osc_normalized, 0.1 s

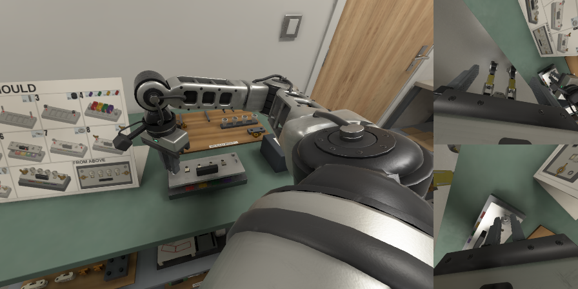R 371 -242 74, 0 0 -100, 99 10 0, 21. L 434 41 305, 0 0 -100, 0 -100 0, 110. Base. Head -53 40. Camera 91 -68 406, 46 -62 -64, -80 -60 0

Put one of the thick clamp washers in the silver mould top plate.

[-0.002, 0.003, -0.001, 0.000, 0.000, 0.000, 0.83, 0.000, 0.000, 0.000, 0.000, 0.000, 0.000, -1.00, 0.000, 0.000, 0.000, 0.000, 0.000]
